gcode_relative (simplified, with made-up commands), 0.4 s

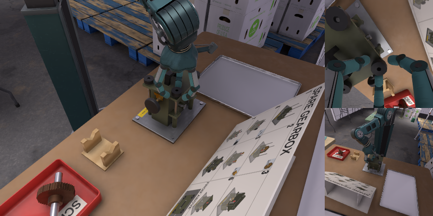R 256 -431 162, 0 0 -100, -37 -93 0, 41, tips 0 -29 152, 25 14 153, -25 15 153. Base. Camera 120 -893 571, 14 69 -70, 98 -19 1

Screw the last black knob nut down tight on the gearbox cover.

G91 G1 X0.0 Y0.0 Z0.0 A0.0 B0.0 C0.0 S10.8
M100 (thumb) 0.0 15.1 -6.8
M100 (index) -18.5 -10.8 -11.1
M100 (middle) 19.2 -10.6 -10.9
